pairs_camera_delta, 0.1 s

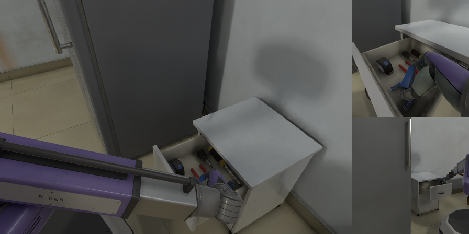R 83 233 804, -47 42 78, 54 -56 63, 36, tips 13 8 123, 15 85 123, 7 32 70, -8 29 64, -17 31 56. Camera 798, 0 -74 -67

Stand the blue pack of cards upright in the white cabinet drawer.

position x=+0 y=+2 z=+3 grip=-15 thumb thumb_x=+4 thumb_y=+33 thumb_z=-7 index index_x=+2 index_y=-24 index_z=-1 middle middle_x=+0 middle_y=+0 middle_z=+1 ring ring_x=+0 ring_y=+1 ring_z=-1 little little_x=+1 little_y=+0 little_z=+1
